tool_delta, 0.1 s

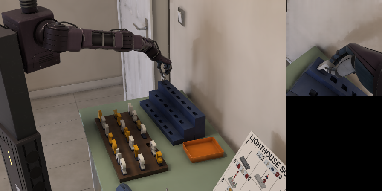R 71 885 1827, 0 100 0, 92 0 38, 9, tips 13 27 104, 20 49 105, 5 49 105, -9 36 47, -18 35 43. Base. Camera 1063, -2 48 87, 100 4 0

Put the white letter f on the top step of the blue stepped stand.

R500500501500500500505t500496500i501504500m500504500r500500500l500500500 B500500500
